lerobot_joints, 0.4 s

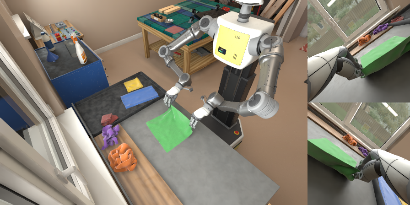R joints 37 43 -84 116 -20 -79 100, 556 -115 72, 37 0 -93, 93 0 37, 0, tips 17 44 135, 26 55 136, 6 52 135, -11 51 132. L joints 69 43 -123 119 -11 -85 135, 554 129 73, 37 0 -93, -93 -1 -37, 0, tips 17 -43 135, 26 -51 135, 7 -50 135, -11 -51 132. Torso joints 789. Base. Camera 1138 607 1061, -37 -59 -72, -81 59 -7
{"right_j1.pos": 36.5, "right_j2.pos": 43.2, "right_j3.pos": -84.0, "right_j4.pos": 116.0, "right_j5.pos": -20.2, "right_j6.pos": -78.9, "right_j7.pos": 99.7, "right_grip.pos": 0, "right_thumb_x.pos": 17.3, "right_thumb_y.pos": 43.5, "right_thumb_z.pos": 135.1, "right_index_x.pos": 26.4, "right_index_y.pos": 54.5, "right_index_z.pos": 135.9, "right_middle_x.pos": 6.4, "right_middle_y.pos": 51.7, "right_middle_z.pos": 135.4, "right_ring_x.pos": -11.1, "right_ring_y.pos": 51.3, "right_ring_z.pos": 131.7, "left_j1.pos": 68.8, "left_j2.pos": 43.4, "left_j3.pos": -123.5, "left_j4.pos": 118.8, "left_j5.pos": -10.7, "left_j6.pos": -84.7, "left_j7.pos": 134.9, "left_grip.pos": 0, "left_thumb_x.pos": 17.2, "left_thumb_y.pos": -43.0, "left_thumb_z.pos": 135.1, "left_index_x.pos": 25.6, "left_index_y.pos": -51.3, "left_index_z.pos": 134.7, "left_middle_x.pos": 6.7, "left_middle_y.pos": -49.9, "left_middle_z.pos": 134.9, "left_ring_x.pos": -11.0, "left_ring_y.pos": -51.1, "left_ring_z.pos": 131.6, "t1.pos": 789.5, "forward.pos": 0.0, "left.pos": 0.0, "turn_left.pos": 0.0}

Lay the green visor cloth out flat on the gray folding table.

{"right_j1.pos": 30.9, "right_j2.pos": 41.6, "right_j3.pos": -88.1, "right_j4.pos": 112.6, "right_j5.pos": -32.7, "right_j6.pos": -79.6, "right_j7.pos": 104.9, "right_grip.pos": 0, "right_thumb_x.pos": 19.9, "right_thumb_y.pos": 66.3, "right_thumb_z.pos": 125.6, "right_index_x.pos": 22.1, "right_index_y.pos": 41.1, "right_index_z.pos": 130.3, "right_middle_x.pos": 5.8, "right_middle_y.pos": 45.4, "right_middle_z.pos": 132.4, "right_ring_x.pos": -11.1, "right_ring_y.pos": 51.3, "right_ring_z.pos": 131.7, "left_j1.pos": 59.6, "left_j2.pos": 40.6, "left_j3.pos": -123.4, "left_j4.pos": 116.0, "left_j5.pos": -20.1, "left_j6.pos": -91.8, "left_j7.pos": 134.7, "left_grip.pos": 0, "left_thumb_x.pos": 20.0, "left_thumb_y.pos": -65.5, "left_thumb_z.pos": 126.2, "left_index_x.pos": 21.6, "left_index_y.pos": -40.0, "left_index_z.pos": 129.7, "left_middle_x.pos": 6.1, "left_middle_y.pos": -45.9, "left_middle_z.pos": 132.9, "left_ring_x.pos": -11.0, "left_ring_y.pos": -51.1, "left_ring_z.pos": 131.6, "t1.pos": 790.9, "forward.pos": -0.1, "left.pos": 0.0, "turn_left.pos": 0.0}
